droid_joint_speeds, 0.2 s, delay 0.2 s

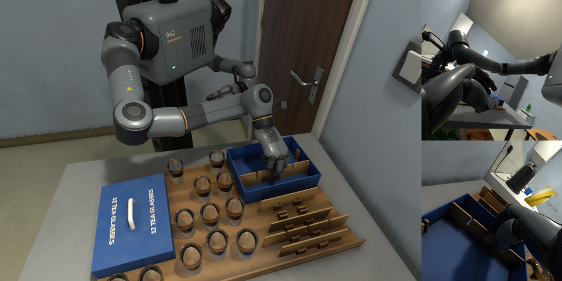R joints 60 43 -78 110 26 -94 107, 581 -75 68, 9 -6 -99, 89 -44 10, 0, tips 18 38 123, 24 55 125, 6 54 125, -14 43 56. L joints -37 15 -14 141 102 -70 -17, 244 -10 149, -42 -89 -15, -76 44 -47, 15, tips 17 -31 123, 25 -63 124, 6 -63 124, -14 -63 121. Torso joints 683. Camera 792 -527 627, -54 50 -68, 71 71 -5

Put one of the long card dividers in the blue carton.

[0.00, 0.00, 0.00, 0.00, 0.00, 0.00, 0.00, 0.90, 0.001, -0.023, 0.001, 0.006, 0.020, 0.001, 0.000, 0.030, 0.001, 0.000, -0.005, 0.020, 0.00, 0.00, 0.00, 0.00, 0.00, 0.00, 0.00, 0.84, 0.000, 0.000, 0.000, 0.000, 0.000, 0.000, 0.000, 0.000, 0.000, 0.000, 0.000, 0.000, 0.000]
